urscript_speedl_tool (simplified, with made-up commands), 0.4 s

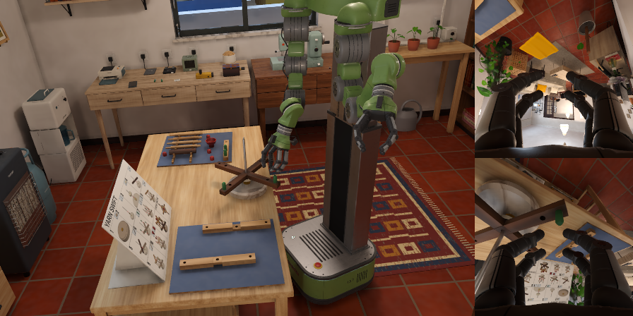R 75 875 1439, -37 90 -24, 54 0 -84, 28, tips 18 -22 146, 18 22 147, -18 22 146, -18 -22 147. L 340 570 1011, -30 70 -65, 91 0 -42, 37, tips 19 27 146, 18 -26 146, -18 -26 146, -18 26 147. Base. Camera 1032, -4 50 87, 100 7 0

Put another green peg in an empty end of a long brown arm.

right: speedl(in_tool([0.033, -0.230, -0.001, 0.28, 0.00, 0.53]), a=5)
right: rq_move(197)
right: set_thumb([0.000, 0.000, 0.000])
right: set_index([0.000, 0.000, 0.000])
right: set_middle([0.000, 0.000, 0.000])
right: set_ring([0.000, 0.000, 0.000])
left: speedl(in_tool([0.000, 0.000, 0.000, 0.00, 0.00, 0.00]), a=5)
left: rq_move(181)
left: set_thumb([0.000, 0.000, 0.000])
left: set_index([0.000, 0.000, 0.000])
left: set_middle([0.000, 0.000, 0.000])
left: set_ring([0.000, 0.000, 0.000])
set_base([0.000, 0.000, 0.000])
